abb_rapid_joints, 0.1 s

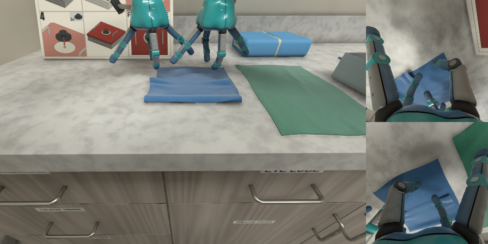R joints 82 22 -69 60 -101 86 37, 568 -70 35, 8 0 -100, -96 -28 -8, 32, tips 0 -23 123, 96 0 108, 0 23 124, -96 0 108. L joints 89 24 -83 60 -88 78 70, 568 73 37, 8 0 -100, 96 27 8, 33, tips 0 24 123, 96 0 108, 0 -23 123, -96 0 108. Torso joints 481. Base. Head 0 39. Camera 163 0 166, 78 0 -63, 0 -100 0
T_ROB_R: MoveAbsJ [82.0,21.6,-69.1,60.0,-101.4,85.9,37.4], vmax, fine, tool0;
T_ROB_R: g_MoveTo 31.9;
T_ROB_R: Set_thumb [0.0,-22.7,123.1];
T_ROB_R: Set_index [96.0,0.0,108.4];
T_ROB_R: Set_middle [0.0,22.6,123.5];
T_ROB_R: Set_ring [-96.5,0.0,108.4];
T_ROB_L: MoveAbsJ [89.1,23.7,-83.4,60.4,-88.5,78.2,70.1], vmax, fine, tool0;
T_ROB_L: g_MoveTo 33.2;
T_ROB_L: Set_thumb [0.0,23.6,122.9];
T_ROB_L: Set_index [96.4,0.0,108.4];
T_ROB_L: Set_middle [0.0,-22.9,123.4];
T_ROB_L: Set_ring [-96.2,0.0,108.3];
Set_torso [481.4];
Set_base [0.0,0.0,0.0];
Set_head [0.1,38.9];

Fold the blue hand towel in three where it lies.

T_ROB_R: MoveAbsJ [82.8,19.3,-68.4,48.9,-98.6,87.6,30.7], vmax, fine, tool0;
T_ROB_R: g_MoveTo 28.4;
T_ROB_R: Set_thumb [0.0,-19.8,122.1];
T_ROB_R: Set_index [95.6,0.0,108.8];
T_ROB_R: Set_middle [0.0,18.2,121.5];
T_ROB_R: Set_ring [-96.4,0.0,108.5];
T_ROB_L: MoveAbsJ [89.5,16.3,-82.2,43.7,-85.2,81.6,58.2], vmax, fine, tool0;
T_ROB_L: g_MoveTo 26.4;
T_ROB_L: Set_thumb [0.0,21.3,122.9];
T_ROB_L: Set_index [96.5,0.0,108.7];
T_ROB_L: Set_middle [0.0,-19.8,123.4];
T_ROB_L: Set_ring [-96.3,0.0,108.2];
